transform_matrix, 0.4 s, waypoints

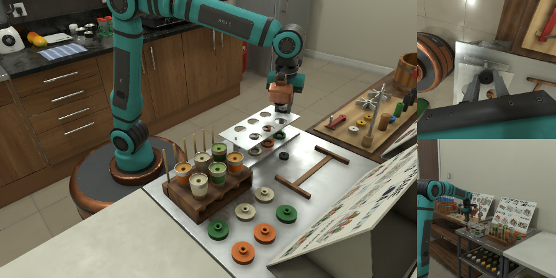R 732 109 85, 0 0 -100, 99 15 0, 29. Camera 997 -751 570, -46 69 -56, 85 52 -5
matrix: -0.152 0.988 0.003 0.732 0.988 0.152 -0.003 0.109 -0.003 0.002 -1.000 0.085; gripper: 0.029

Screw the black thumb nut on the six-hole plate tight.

matrix: -0.009 1.000 0.000 0.733 1.000 0.009 -0.004 0.109 -0.004 0.000 -1.000 0.085; gripper: 0.000
